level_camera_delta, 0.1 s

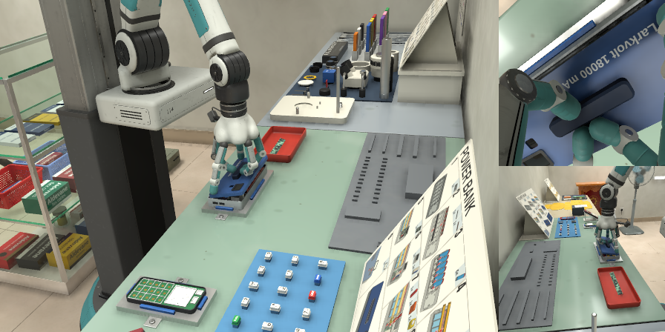R -59 529 1056, 1 100 0, 95 -1 -32, 13, tips 0 -16 134, 91 -30 144, 8 12 132, -7 12 132, -91 -30 144. Base. Camera 1343, -3 44 90, 100 7 0

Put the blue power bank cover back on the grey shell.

R498503501500500500487t500510492i499500500m499493495r500494497l502501501 B500500500
